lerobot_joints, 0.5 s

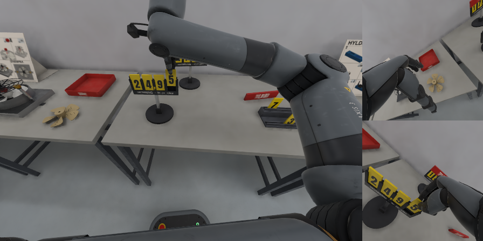R joints 90 44 -60 106 61 -97 78, 593 0 246, 6 -3 -100, 100 -5 6, 0, tips 16 38 123, 24 55 124, 6 54 125, -14 42 56. L joints 28 95 20 91 92 -101 9, 469 522 372, 0 0 -100, -100 0 0, 96, tips 17 13 122, 29 -106 123, 6 -107 125, -18 -107 121. Torso joints 557. Base. Camera 129 -6 460, 67 -5 -74, -8 -100 0
{"right_j1.pos": 90.2, "right_j2.pos": 44.3, "right_j3.pos": -59.6, "right_j4.pos": 106.3, "right_j5.pos": 61.1, "right_j6.pos": -97.5, "right_j7.pos": 77.9, "right_grip.pos": 0, "right_thumb_x.pos": 16.2, "right_thumb_y.pos": 38.4, "right_thumb_z.pos": 123.4, "right_index_x.pos": 24.2, "right_index_y.pos": 55.1, "right_index_z.pos": 124.1, "right_middle_x.pos": 5.6, "right_middle_y.pos": 53.7, "right_middle_z.pos": 124.7, "right_ring_x.pos": -13.5, "right_ring_y.pos": 42.5, "right_ring_z.pos": 56.3, "left_j1.pos": 28.2, "left_j2.pos": 95.3, "left_j3.pos": 20.5, "left_j4.pos": 90.6, "left_j5.pos": 92.0, "left_j6.pos": -100.7, "left_j7.pos": 9.5, "left_grip.pos": 100, "left_thumb_x.pos": 16.9, "left_thumb_y.pos": 12.6, "left_thumb_z.pos": 122.0, "left_index_x.pos": 29.1, "left_index_y.pos": -106.0, "left_index_z.pos": 123.5, "left_middle_x.pos": 5.6, "left_middle_y.pos": -106.9, "left_middle_z.pos": 124.6, "left_ring_x.pos": -18.0, "left_ring_y.pos": -107.0, "left_ring_z.pos": 121.0, "t1.pos": 557.1, "forward.pos": 0.0, "left.pos": 0.0, "turn_left.pos": 0.0}

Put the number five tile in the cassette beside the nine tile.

{"right_j1.pos": 87.6, "right_j2.pos": 45.0, "right_j3.pos": -60.4, "right_j4.pos": 108.2, "right_j5.pos": 59.3, "right_j6.pos": -96.1, "right_j7.pos": 79.2, "right_grip.pos": 0, "right_thumb_x.pos": 17.5, "right_thumb_y.pos": 53.4, "right_thumb_z.pos": 118.2, "right_index_x.pos": 23.7, "right_index_y.pos": 48.9, "right_index_z.pos": 121.7, "right_middle_x.pos": 5.6, "right_middle_y.pos": 45.4, "right_middle_z.pos": 120.7, "right_ring_x.pos": -13.4, "right_ring_y.pos": 42.5, "right_ring_z.pos": 56.2, "left_j1.pos": 28.1, "left_j2.pos": 95.2, "left_j3.pos": 20.5, "left_j4.pos": 90.6, "left_j5.pos": 92.0, "left_j6.pos": -100.7, "left_j7.pos": 9.5, "left_grip.pos": 100, "left_thumb_x.pos": 16.8, "left_thumb_y.pos": 12.6, "left_thumb_z.pos": 122.0, "left_index_x.pos": 29.1, "left_index_y.pos": -106.0, "left_index_z.pos": 123.5, "left_middle_x.pos": 5.6, "left_middle_y.pos": -106.9, "left_middle_z.pos": 124.6, "left_ring_x.pos": -18.0, "left_ring_y.pos": -107.0, "left_ring_z.pos": 121.0, "t1.pos": 557.2, "forward.pos": 0.0, "left.pos": 0.0, "turn_left.pos": 0.0}
